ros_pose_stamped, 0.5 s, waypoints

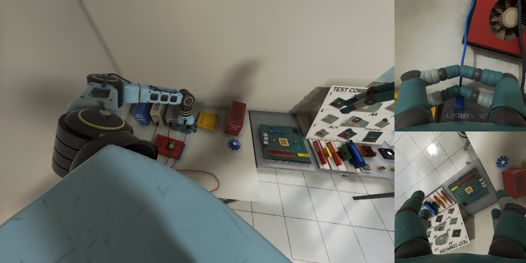R 552 -175 426, 0 0 -100, 0 100 0, 112, tips 19 -66 131, 19 66 131, -19 66 131, -19 -66 131. L 367 345 41, -22 -15 -96, -58 82 1, 0, tips 19 5 107, 19 -5 108, -19 -6 109, -19 6 109. Base. Head 40 58. Camera 103 43 689, 41 34 -85, 64 -77 0
right_pose: {position: {x: 0.5520, y: -0.1753, z: 0.4264}, orientation: {x: 0.000, y: -1.000, z: 0.000, w: 0.000}}
right_gripper: {position: 0.1117}
right_thumb: {thumb_x: 0.0186, thumb_y: -0.0658, thumb_z: 0.1312}
right_index: {index_x: 0.0186, index_y: 0.0657, index_z: 0.1312}
right_middle: {middle_x: -0.0186, middle_y: 0.0657, middle_z: 0.1312}
right_ring: {ring_x: -0.0186, ring_y: -0.0657, ring_z: 0.1312}
left_pose: {position: {x: 0.3671, y: 0.3446, z: 0.0406}, orientation: {x: 0.301, y: -0.944, z: 0.039, w: 0.131}}
left_gripper: {position: 0.0000}
left_thumb: {thumb_x: 0.0186, thumb_y: 0.0045, thumb_z: 0.1074}
left_index: {index_x: 0.0186, index_y: -0.0049, index_z: 0.1082}
left_middle: {middle_x: -0.0186, middle_y: -0.0064, middle_z: 0.1087}
left_ring: {ring_x: -0.0186, ring_y: 0.0060, ring_z: 0.1088}
base: {forward: 0.0000, left: 0.0000, turn_left: 0.000}
head: {pan: 0.698, tilt: 1.013}

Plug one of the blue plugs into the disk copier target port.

right_pose: {position: {x: 0.5547, y: -0.1729, z: 0.4256}, orientation: {x: 0.000, y: -1.000, z: 0.000, w: 0.001}}
left_pose: {position: {x: 0.3670, y: 0.3442, z: 0.0416}, orientation: {x: 0.302, y: -0.944, z: 0.040, w: 0.129}}
left_gripper: {position: 0.0176}
left_thumb: {thumb_x: 0.0186, thumb_y: 0.0178, thumb_z: 0.1085}
left_index: {index_x: 0.0186, index_y: -0.0177, index_z: 0.1084}
left_middle: {middle_x: -0.0186, middle_y: -0.0184, middle_z: 0.1086}
left_ring: {ring_x: -0.0186, ring_y: 0.0183, ring_z: 0.1087}
base: {forward: 0.0004, left: 0.0003, turn_left: 0.000}
